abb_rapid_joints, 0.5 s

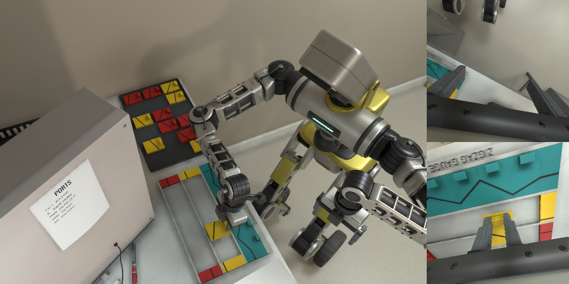R joints 79 17 -78 89 73 -99 89, 472 -38 66, 10 -4 -99, 34 94 0, 21. L joints 102 60 -76 130 -69 104 -106, 309 209 197, 0 0 -100, 0 100 0, 110. Torso joints 293. Base. Camera 872 309 1176, -42 -44 -80, -72 69 1
T_ROB_R: MoveAbsJ [78.7,17.3,-77.7,89.4,72.7,-98.7,88.8], vmax, fine, tool0;
T_ROB_R: g_MoveTo 20.8;
T_ROB_L: MoveAbsJ [102.2,59.6,-76.0,129.7,-69.1,104.5,-106.4], vmax, fine, tool0;
T_ROB_L: g_MoveTo 110.0;
Set_torso [293.1];
Set_base [0.0,0.0,0.0];

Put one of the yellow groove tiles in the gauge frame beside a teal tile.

T_ROB_R: MoveAbsJ [78.9,7.0,-79.0,77.8,69.3,-96.2,87.8], vmax, fine, tool0;
T_ROB_R: g_MoveTo 0.0;
T_ROB_L: MoveAbsJ [102.1,59.6,-76.0,129.7,-69.2,104.4,-106.5], vmax, fine, tool0;
